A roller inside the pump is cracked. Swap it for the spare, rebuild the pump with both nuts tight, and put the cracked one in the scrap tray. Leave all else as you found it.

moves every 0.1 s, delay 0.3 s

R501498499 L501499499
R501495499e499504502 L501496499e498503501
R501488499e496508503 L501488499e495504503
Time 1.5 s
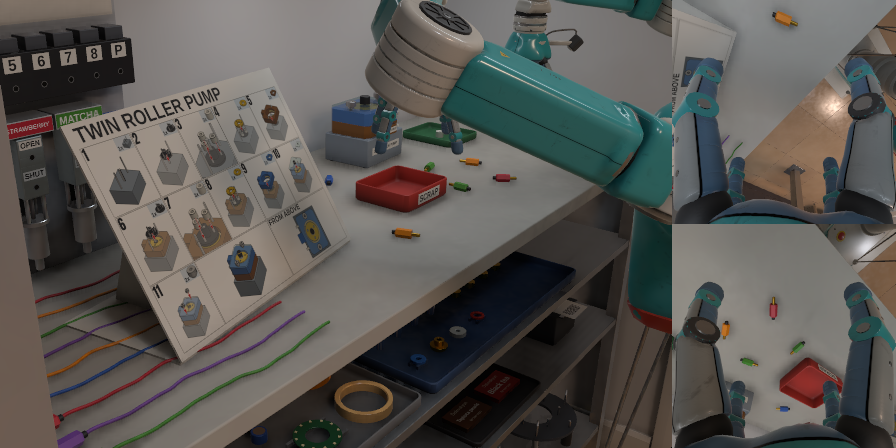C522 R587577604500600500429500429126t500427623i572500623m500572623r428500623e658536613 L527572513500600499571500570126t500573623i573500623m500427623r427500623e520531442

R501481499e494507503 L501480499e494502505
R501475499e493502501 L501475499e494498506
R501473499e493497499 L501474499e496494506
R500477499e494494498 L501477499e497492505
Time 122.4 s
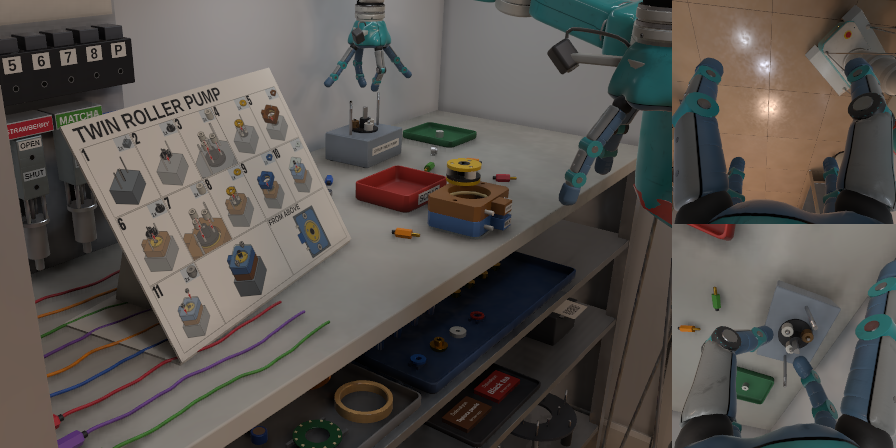C522 R515576640500600499458501591031t500477623i593500612m500522623r406500611e585529624 L567555409501600500482500598126t500573623i573500623m500427623r427500623e615529363

R494506514501507500500i502500498r498500498
R497508508501504501500i502500498r498500498
R500510504i502500498
R501509502
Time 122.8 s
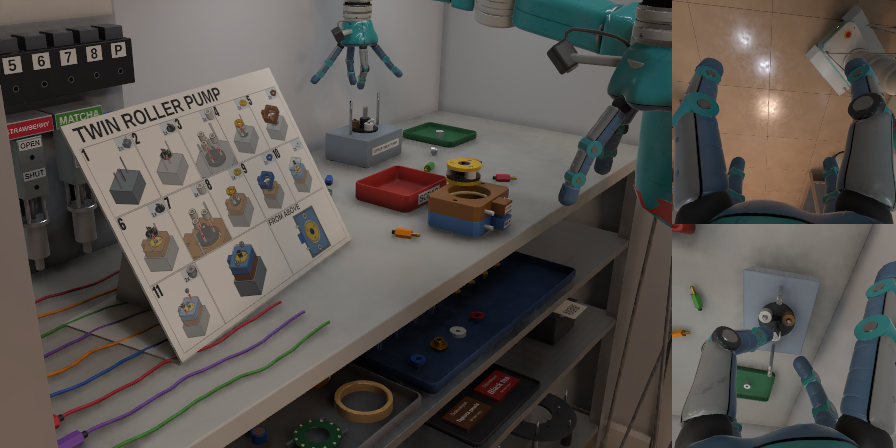C522 R510578648500600500472500596031t500477623i592500613m500522623r406500611e574534614 L567555409501600500482500598126t500573623i573500623m500427623r427500623e615529363

R501506500r498500498
Ri504500497
hold
Rr498500498
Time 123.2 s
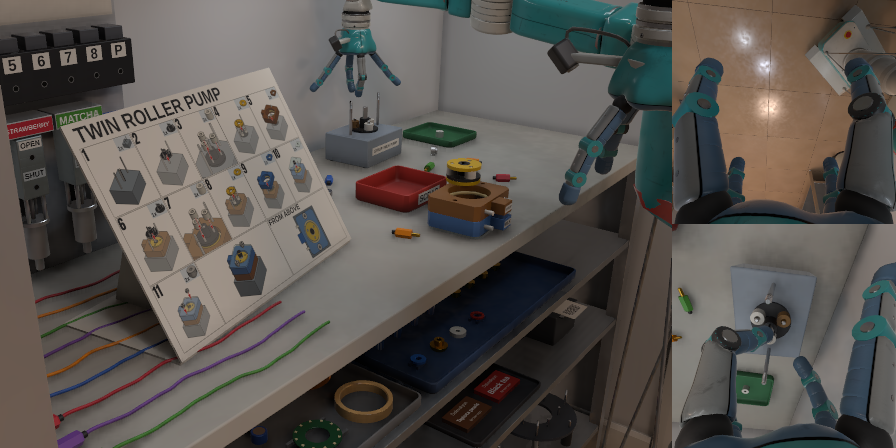C522 R510583649500600500473500596031t500477623i590500614m500522623r407500611e574536615 L567555409501600500482500598126t500573623i573500623m500427623r427500623e615529363

Ri503500497
R500500501i503500497r498500498
R500502501i503500497r498500498
R500509501499500500500r498500498
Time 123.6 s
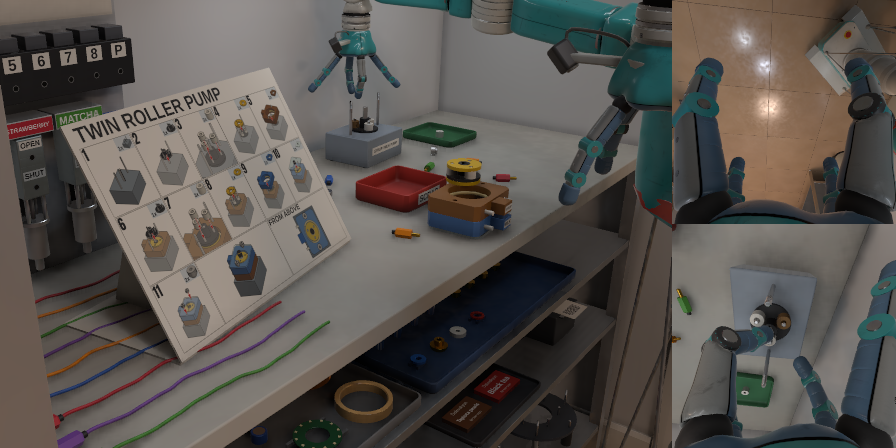C522 R510583648500600500473499596031t500477623i593500611m500522623r408500612e574536616 L567555409501600500482500598126t500573623i573500623m500427623r427500623e615529363

R501520501r498500498
R501527500
R501529500
R501525500r496500497
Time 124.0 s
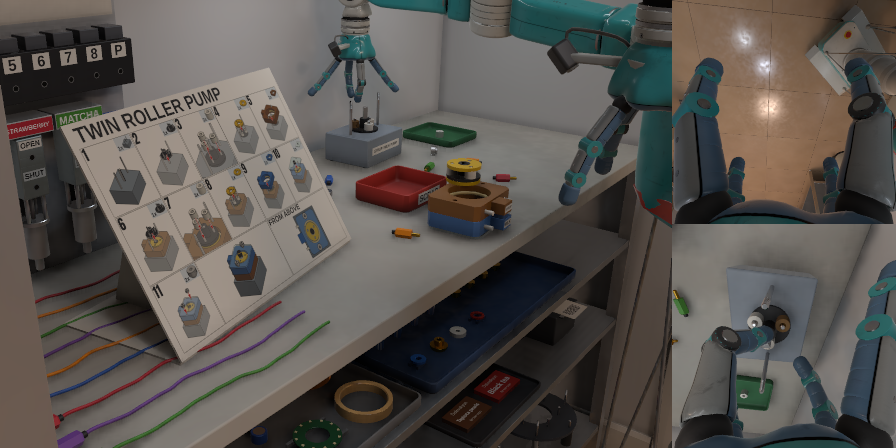C522 R510588649500600500473500596031t500477623i593500611m500522623r410500613e574538616 L567555409501600500482500598126t500573623i573500623m500427623r427500623e615529363

R501517500500500500500
R501508500
Rr497500497
Rr497500497
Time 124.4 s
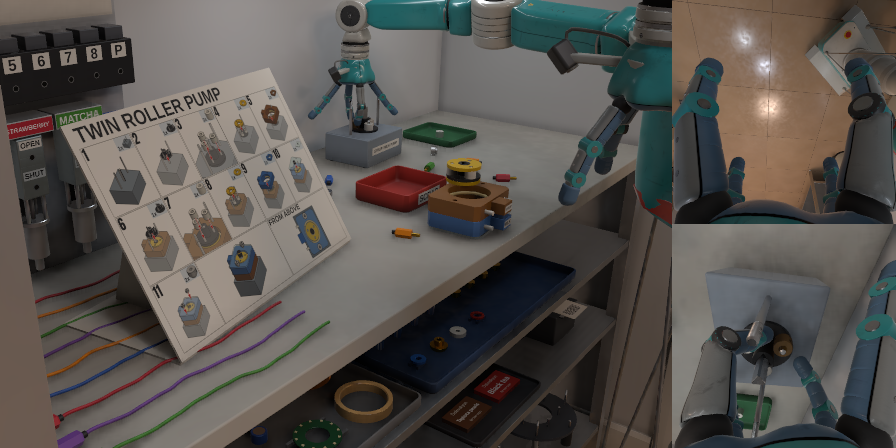C522 R510599649500600500473500596031t500477623i593500611m500522623r408500612e575543617 L567555409501600500482500598126t500573623i573500623m500427623r427500623e615529363

Rr497500497
hold
R501499501
Re499497499 Le500501500
Rt500505500m500495500
hold
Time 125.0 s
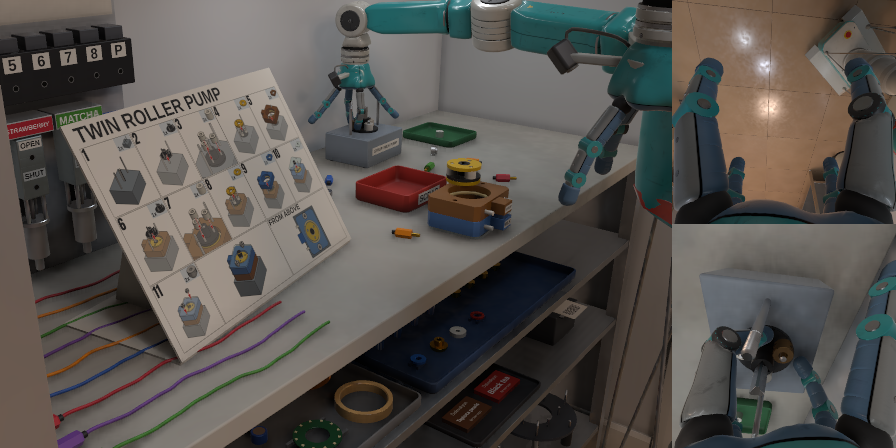C522 R510599649500600500473500596031t500478623i593500611m500522623r407500611e575544617 L567555409501600500482500598126t500573623i573500623m500427623r427500623e615529363

R501499501t500505500m500495500
Rt500505500m500495500
Rt500505500m500495500
Rt500502499i502500498m500496498r497500498
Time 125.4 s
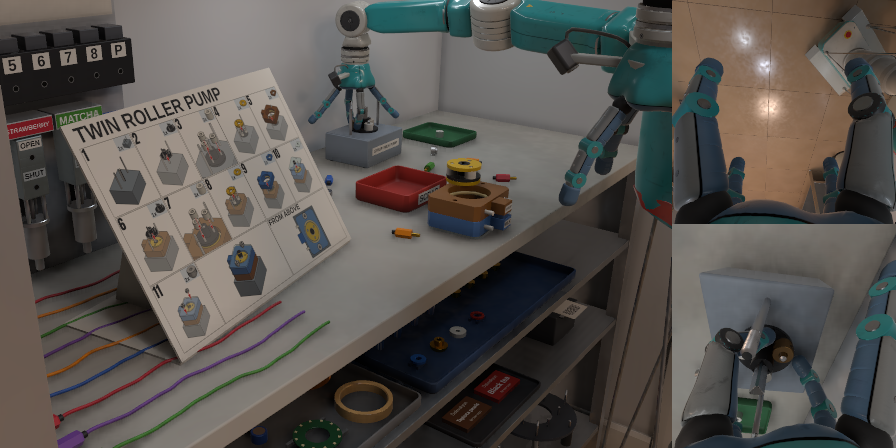C522 R510599649500600500473500596024t500482623i593500611m500519623r407500611e574543617 L567555409501600500482500598126t500573623i573500623m500427623r427500623e615529363

Ri501500499r499500499
Rt500503499m500494498
Rt500503499i501500500r501500501
Rr503500502
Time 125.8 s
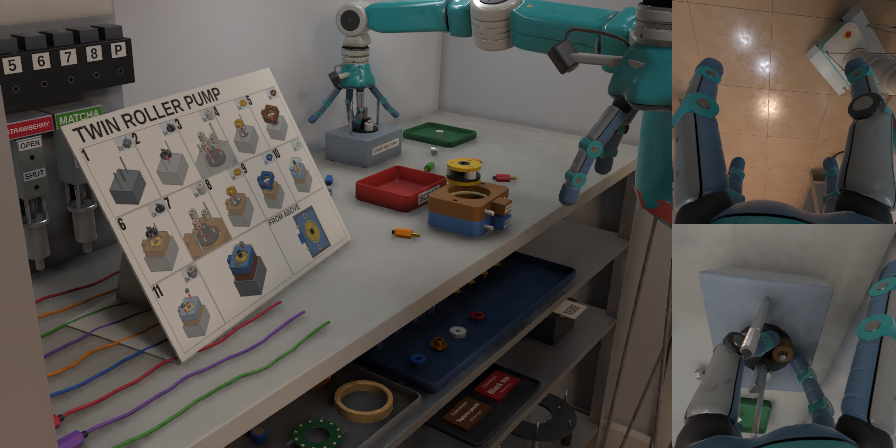C522 R510599649500600500473500596017t500485623i593500611m500516623r406500611e574543617 L567555409501600500482500598126t500573623i573500623m500427623r427500623e615529363

hold
R501495500i499500501
R501487500i497500502r501500501
R501480500i498500502r501500501
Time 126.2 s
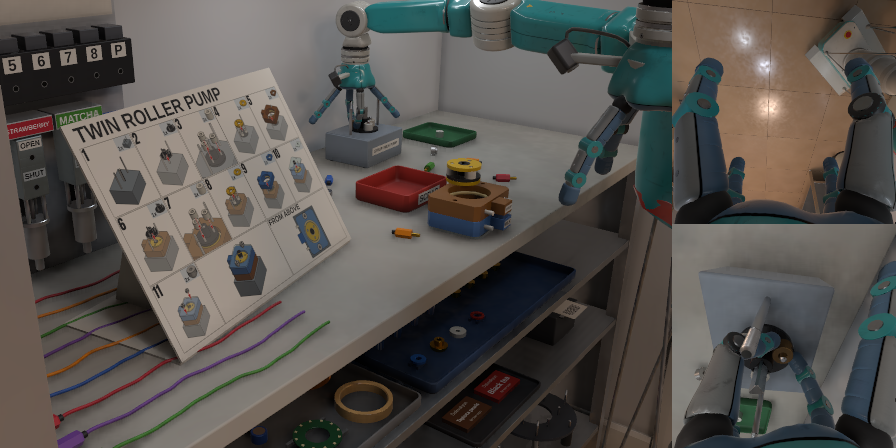C522 R510599649500600500473500596015t500486623i592500612m500514623r408500612e575543617 L567555409501600500482500598126t500573623i573500623m500427623r427500623e615529363

R501475500
R501471500
R500468500i501500499
R502466500
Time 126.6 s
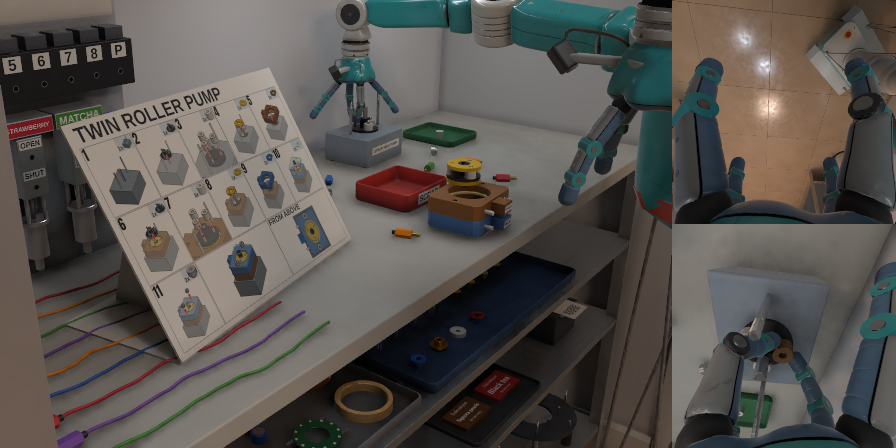C522 R510594649500600500473500596015t500486623i591500613m500514623r409500613e575540617 L567555409501600500482500598126t500573623i573500623m500427623r427500623e615529363

R504465498
R508471496
R514482492
R519489489
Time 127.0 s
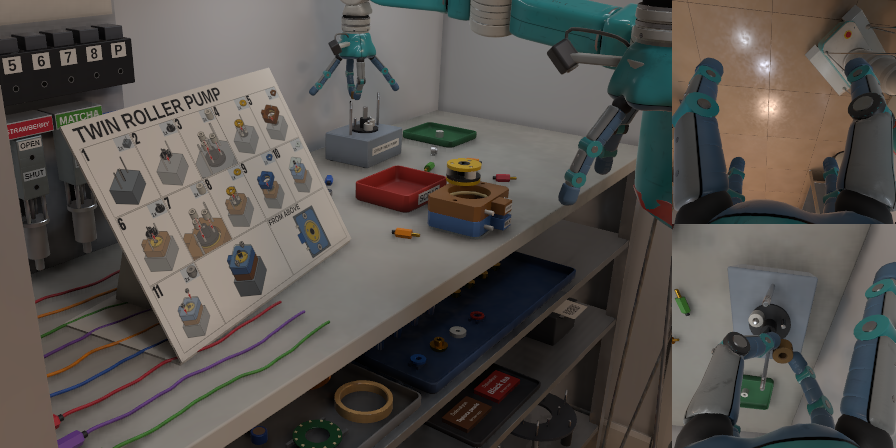C522 R510580649500600500473500596015t500486623i590500614m500514623r410500613e574534615 L567555409501600500482500598126t500573623i573500623m500427623r427500623e615529363

R522492487
R527497483
R534503479
R540509477
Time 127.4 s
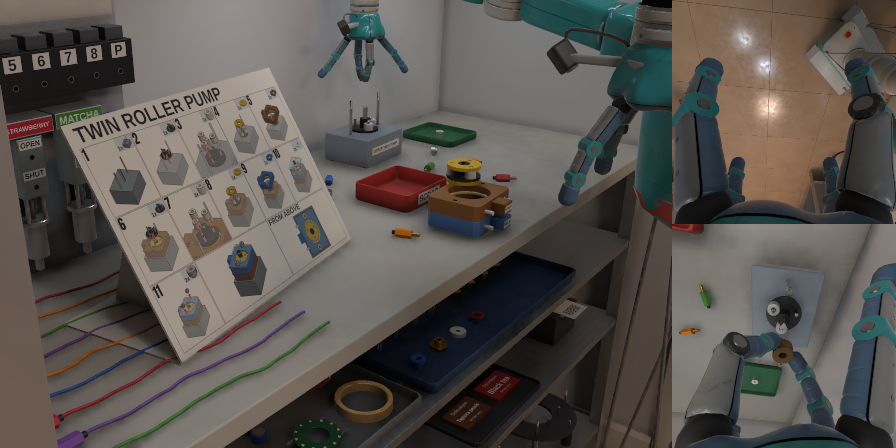C522 R516573645500600500473500596015t500486623i590500614m500514623r410500613e587528625 L567555409501600500482501598126t500573623i573500623m500427623r427500623e615529363

R541513475
R540518475
R539522475
R537526477
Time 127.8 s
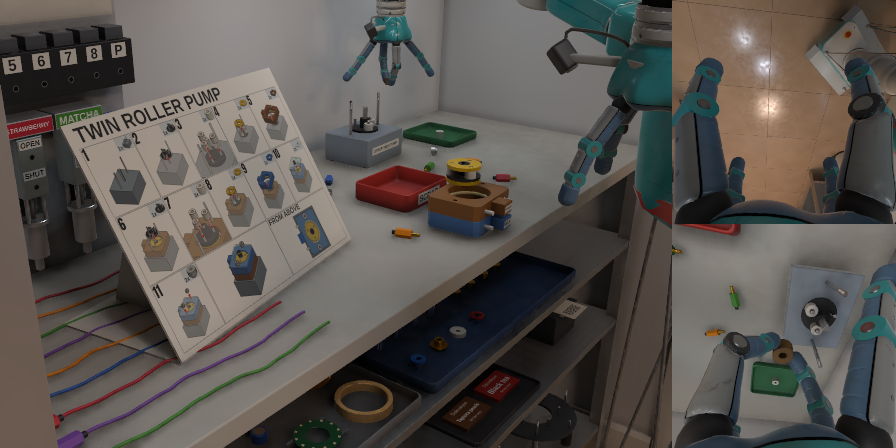C522 R531576636500600501473499596015t500486623i590500614m500514623r410500613e606525634 L567555409501600500482500598126t500573623i573500623m500427623r427500623e615529363

R535529479
R533533481
R529536482e514501502
R524540485e507503502
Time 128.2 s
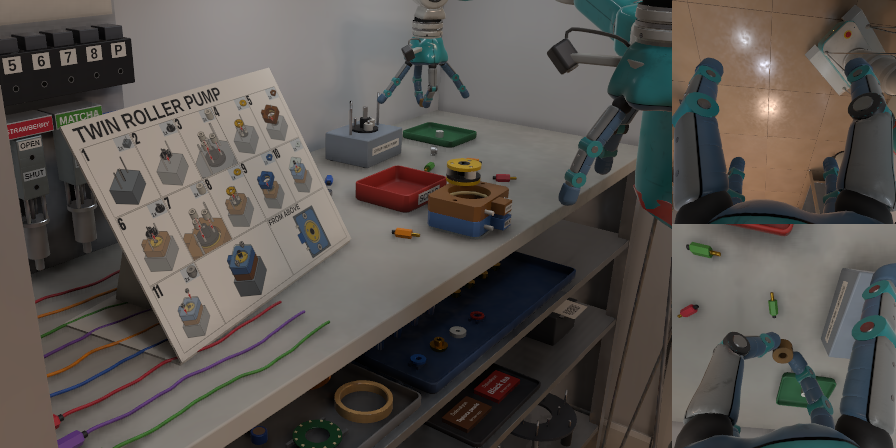C522 R548587625500600500473500596015t500486623i590500614m500514623r410500613e619523636 L567555409501600500482500598126t500573623i573500623m500427623r427500623e615529363

R518542489
R512537494
R506528497500499500500
R503519499
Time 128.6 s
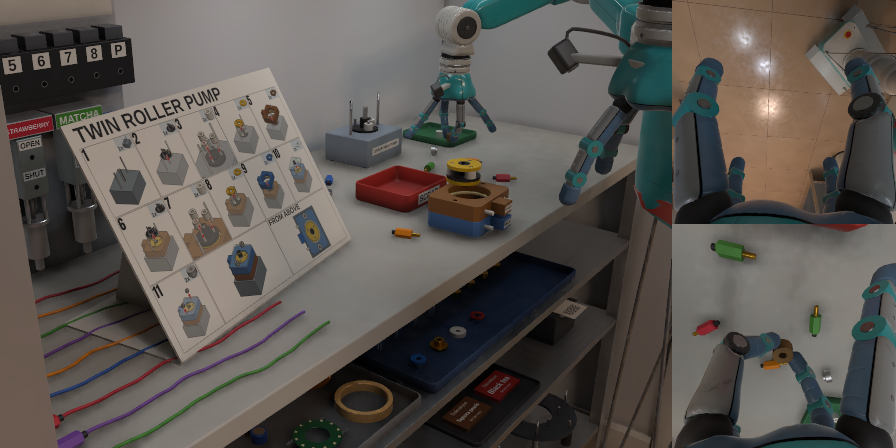C522 R559604618500600500473500596015t500486623i590500614m500514623r410500613e623523637 L567555409501600500482500598126t500573623i573500623m500427623r427500623e615529363

R501512500
R500506500
R500502500
hold
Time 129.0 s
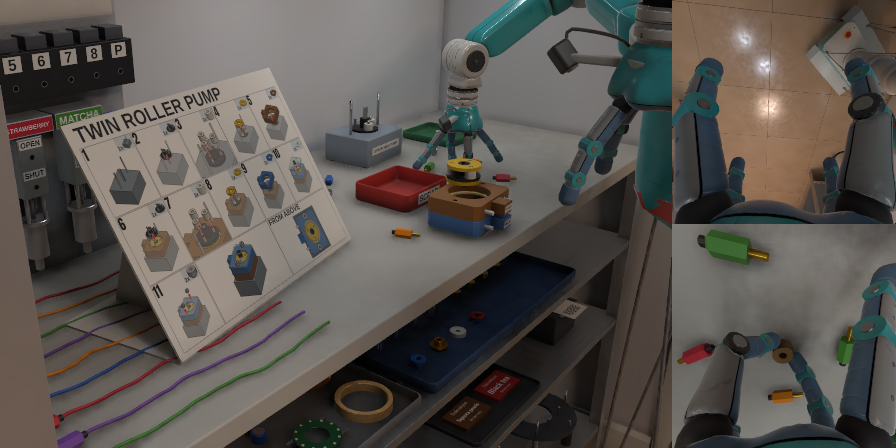C522 R561615617500600500473500596015t500486623i590500614m500514623r410500613e619525637 L567555409501600500482500598126t500573623i573500623m500427623r427500623e615529363

hold
Rt500501499i503500497m500497498
Rt500501500i501500499m500498499
Rt500499500i501500500m500501500
Rt500498500m500502500
Rt500496500i501500499m500503500
Rt500495500m500505500
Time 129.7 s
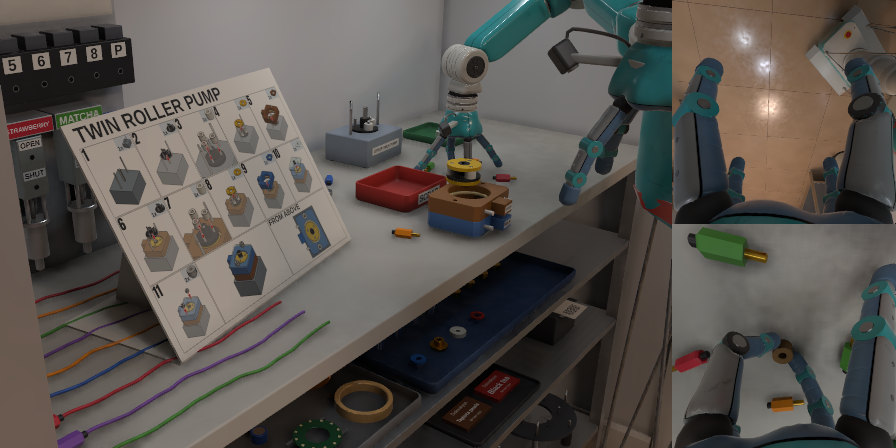C522 R561617617500600500472500596015t500486623i589500615m500514623r410500613e619525637 L567555409501600500482500598126t500573623i573500623m500427623r427500623e615529363

Rt500492501i503500498m500508501r498500498
Rt500492501i505500496m500509501r496500497
Rt500493501i505500496m500508501r495500496
Rt500494501i503500497m500506501r496500497
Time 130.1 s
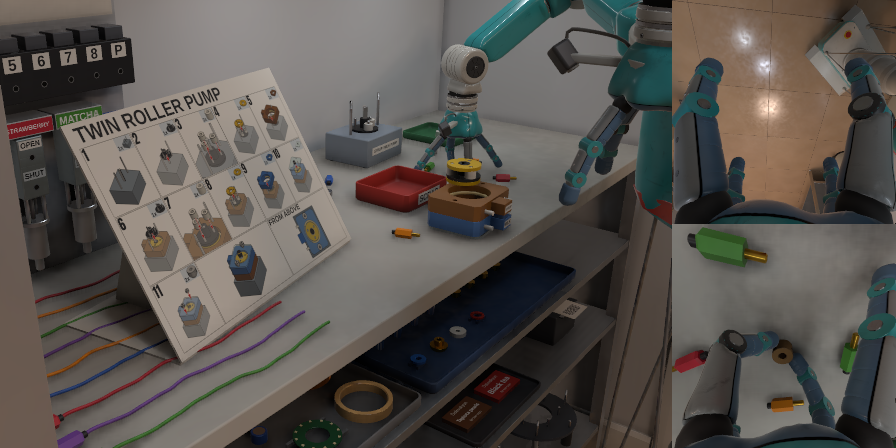C522 R561617617500600500472500596021t500482622i589500614m500517622r410500614e619525637 L567555409501600500482500598126t500573623i573500623m500427623r427500623e615529363

Ri503500497m500505501r498500498
Rt500499500m500500499
Rt500503499i501500499m500497499r501500501
Rm500496499r501500500
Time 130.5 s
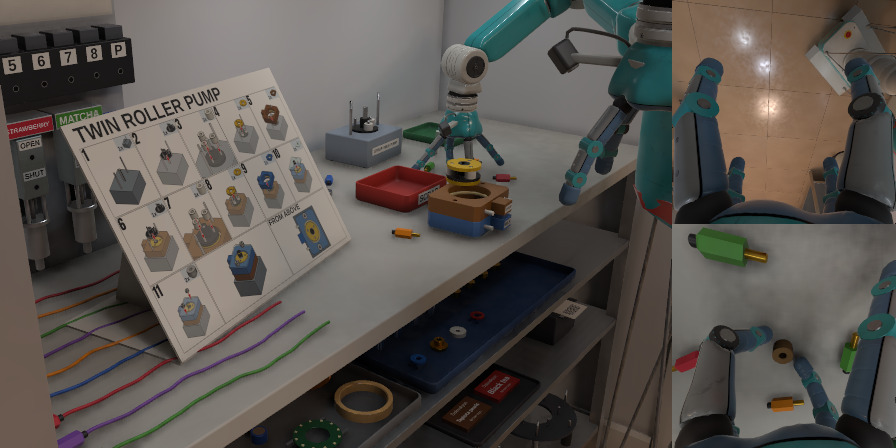C522 R561616617500600500472500596035t500476623i594500611m500524623r405500609e619525637 L567555409501600500482500598126t500573623i573500623m500427623r427500623e615529363

Ri501500500r501500500
R501499501
R501491501i501500499r502500502
R501480501i499500501r501500501
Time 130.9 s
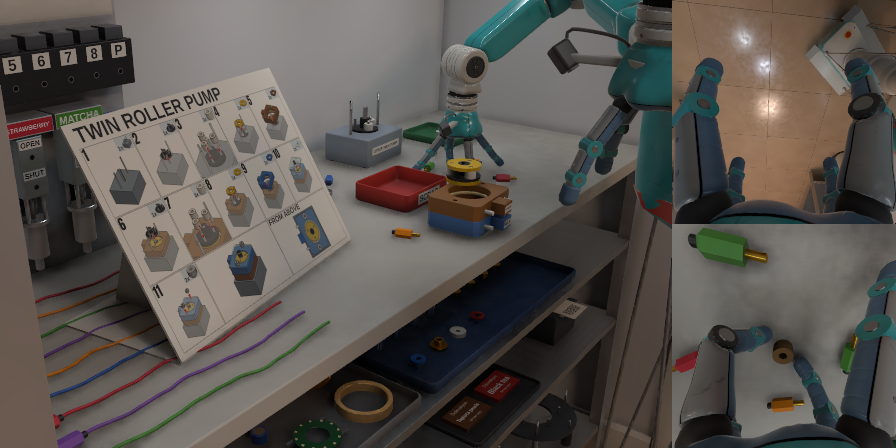C522 R561617617500600500472500596031t500478622i592500612m500522622r407500611e619525637 L567555409501600500482500598126t500573623i573500623m500427623r427500623e615529363

R500469506500499500500i497500502r502500502
R500462514500497500500t500498501i502500498m500502501r497500498
R499461525500495500500t500500501m500499500r496500497
R500464536500493500500i502500499r499500499
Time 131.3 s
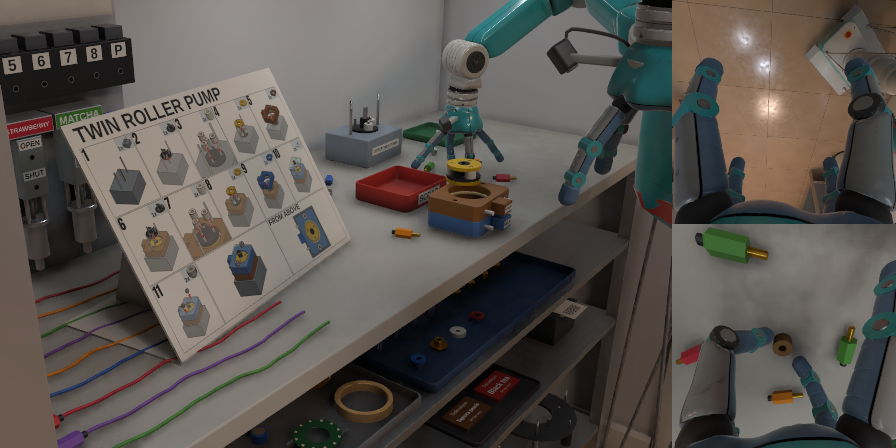C522 R561611617500600500472500596029t500478622i593500612m500521622r409500612e623523637 L567555409501600500482500598126t500573623i573500623m500427623r427500623e615529363

R500468543500491500500t500500501i503500497m500501501r498500498e514500500
R500472546500490500500i502500498m500502501e509502501
R500477547500490500500
R500480549500489499500
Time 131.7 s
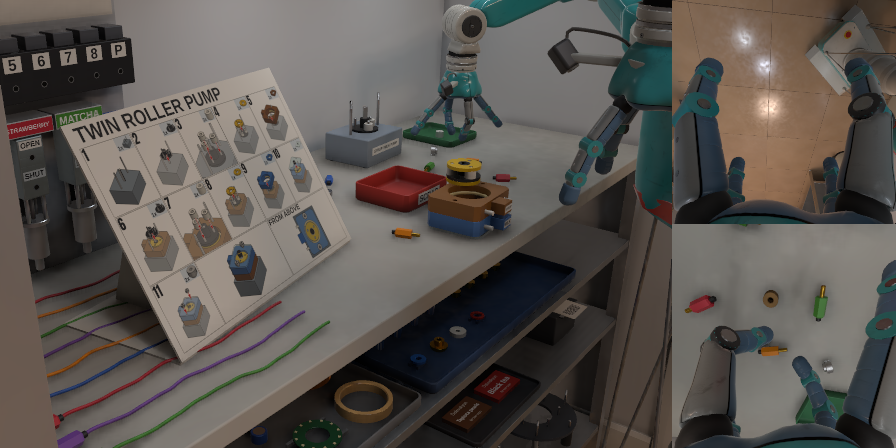C522 R561595630500600500464500593029t500478623i594500610m500520622r406500611e631522637 L567555409501600500482500598126t500573623i573500623m500427623r427500623e615529363

R500484551500489499500
R499488552501489500500
R500495553501489500500
R500501552501489500500
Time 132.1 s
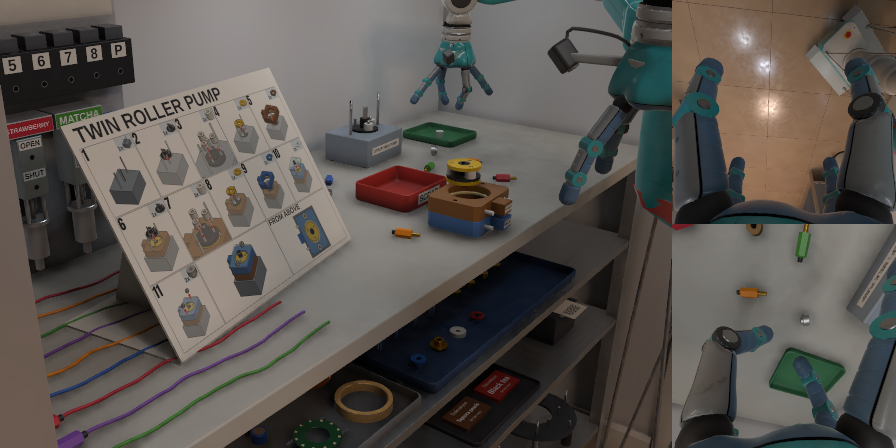C522 R561586651500600499450501586031t500477624i596500608m500522623r404500609e630522637 L567555409501600500482500598126t500573623i573500623m500427623r427500623e615529363

R500510550500489500500
R500520546500490500500
R500531537501492500500
R501538526501494500500
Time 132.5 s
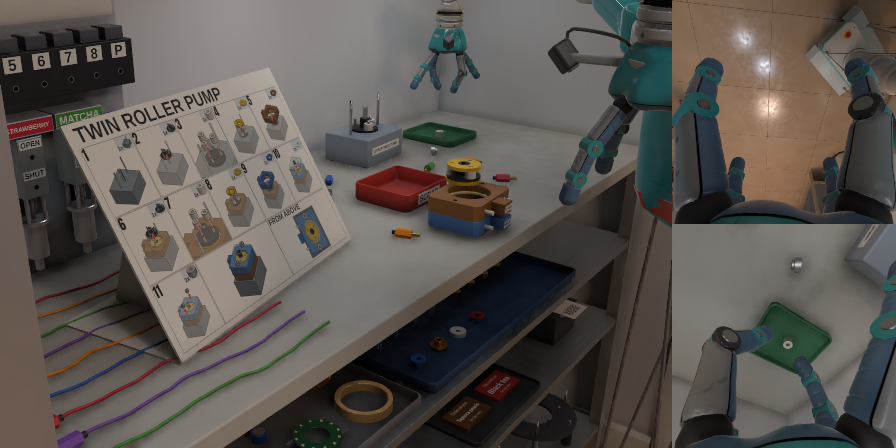C522 R561585674500600499436501577032t500477624i596500608m500522623r404500609e620524637 L567555409501600500482500598126t500573623i573500623m500427623r427500623e615529363

R501535515
R501527507501499501500
R501515502
hold
